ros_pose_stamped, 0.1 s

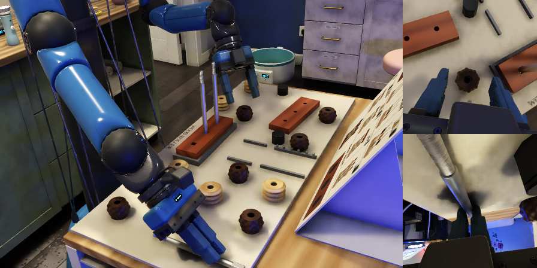R 762 -268 28, 68 18 -71, -26 97 0, 9. L 469 145 73, 50 -21 -84, -39 -92 0, 62. Base. Camera 1149 -620 559, -64 58 -50, 70 71 -7
right_pose: {position: {x: 0.7623, y: -0.2680, z: 0.0278}, orientation: {x: -0.120, y: 0.916, z: 0.050, w: 0.381}}
right_gripper: {position: 0.0087}
left_pose: {position: {x: 0.4689, y: 0.1454, z: 0.0730}, orientation: {x: 0.939, y: -0.190, z: 0.280, w: 0.058}}
left_gripper: {position: 0.0618}
base: {forward: 0.0000, left: 0.0000, turn_left: 0.000}

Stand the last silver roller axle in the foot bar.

right_pose: {position: {x: 0.7625, y: -0.2681, z: 0.0294}, orientation: {x: -0.120, y: 0.916, z: 0.050, w: 0.381}}
right_gripper: {position: 0.0000}
left_pose: {position: {x: 0.4676, y: 0.1457, z: 0.0720}, orientation: {x: 0.940, y: -0.186, z: 0.280, w: 0.058}}
